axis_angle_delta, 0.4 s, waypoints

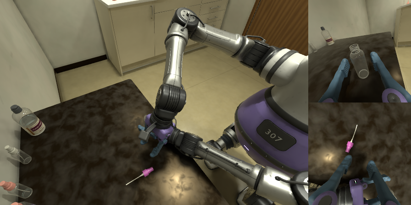R 595 -196 88, 37 3 -93, 14 -99 3, 42. L 542 -322 38, 42 -90 -14, -90 -43 0, 57. Camera 702 32 578, -34 -60 -73, -86 51 -1

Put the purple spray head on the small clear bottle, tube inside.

right position: 1.9 4.4 -2.8; rotation: 0.21 -0.71 -0.67 11.1
left position: 0.0 -0.1 -0.1; rotation: -0.53 -0.07 0.85 0.2; gripper: 0.0
